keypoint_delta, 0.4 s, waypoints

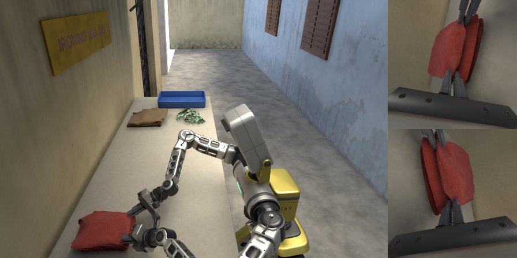R -284 863 874, -83 46 -30, -48 -88 -3, 4. L -277 863 737, -83 44 35, 48 88 2, 7. Base. Camera 923, 0 45 89, 100 1 0

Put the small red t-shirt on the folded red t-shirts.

R506502500501502500497494500 L505502500499497501503505501
